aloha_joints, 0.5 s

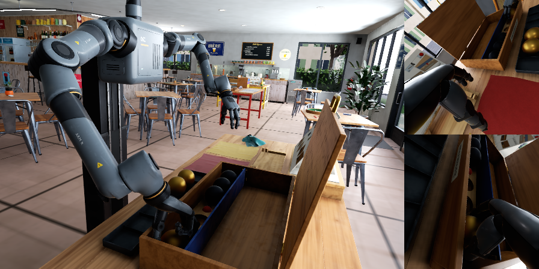R joints 12 75 -58 67 -36 30 67, 452 -493 59, 9 -23 -97, 58 81 -14, 82, tips 17 -2 124, 28 97 125, 6 96 125, -13 40 64. L joints 63 95 -105 132 37 -15 38, 441 230 223, 0 0 -100, -71 71 0, 89, tips 17 6 124, 28 -100 125, 6 -100 125, -13 -40 66. Torso joints 813. Base. Camera 658 -1014 495, -26 93 -26, 96 29 6
[1.092, 1.665, -1.829, 2.303, 0.641, -0.261, 0.656, 0.93, 0.017, 0.006, 0.124, 0.028, -0.100, 0.125, 0.006, -0.100, 0.125, -0.013, -0.040, 0.066, 0.204, 1.306, -1.005, 1.161, -0.623, 0.525, 1.161, 0.86, 0.017, -0.002, 0.124, 0.028, 0.097, 0.125, 0.006, 0.096, 0.125, -0.013, 0.040, 0.064, 0.813, 0.000, 0.000, 0.000]

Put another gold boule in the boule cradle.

[1.092, 1.666, -1.829, 2.303, 0.641, -0.261, 0.656, 0.93, 0.017, 0.006, 0.124, 0.028, -0.099, 0.125, 0.006, -0.100, 0.125, -0.013, -0.040, 0.066, 0.201, 1.347, -1.002, 1.206, -0.625, 0.522, 1.185, 0.84, 0.017, -0.002, 0.124, 0.028, 0.095, 0.125, 0.006, 0.095, 0.125, -0.013, 0.040, 0.066, 0.813, 0.000, 0.000, 0.000]
